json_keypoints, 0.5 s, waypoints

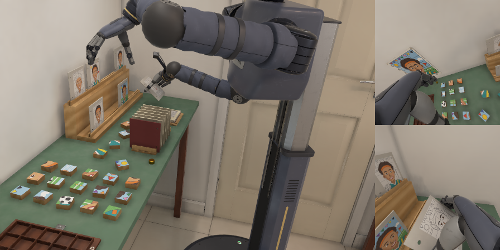R 347 -613 903, 62 -28 -74, -38 -92 3, 96, tips 15 -21 118, 21 114 120, 4 111 122, -12 113 118, -28 106 101. L 508 -30 1182, 0 0 -100, -100 0 0, 96, tips 15 12 123, 21 -106 124, 4 -106 125, -13 -107 122, -28 -104 102. Base. Camera 466 1025 1470, -17 -89 -42, -98 15 8
{"right": {"points": [273.5, -579.4, 991.1, 369.6, -559.1, 901.0, 325.2, -666.2, 904.2], "thumb": [15.1, -20.6, 118.0], "index": [21.3, 113.6, 120.0], "middle": [4.0, 111.5, 122.0], "ring": [-12.3, 113.2, 118.1], "little": [-28.3, 105.6, 101.4]}, "left": {"points": [507.8, -29.9, 1302.5, 449.8, -29.9, 1182.5, 565.8, -29.9, 1182.5], "thumb": [15.0, 12.0, 123.1], "index": [21.1, -105.6, 124.2], "middle": [4.0, -106.2, 125.3], "ring": [-12.6, -106.9, 121.5], "little": [-28.2, -104.4, 102.2]}, "base": [0.0, 0.0, 0.000]}

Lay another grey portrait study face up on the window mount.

{"right": {"points": [284.1, -549.6, 1004.2, 345.0, -514.5, 891.0, 302.8, -622.5, 894.2], "thumb": [14.0, -16.2, 119.3], "index": [21.3, 105.8, 122.2], "middle": [4.1, 107.0, 122.8], "ring": [-11.8, 111.4, 119.0], "little": [-28.2, 105.7, 101.6]}, "left": {"points": [507.0, -29.0, 1301.7, 449.0, -29.0, 1181.8, 565.0, -29.0, 1181.7]}}
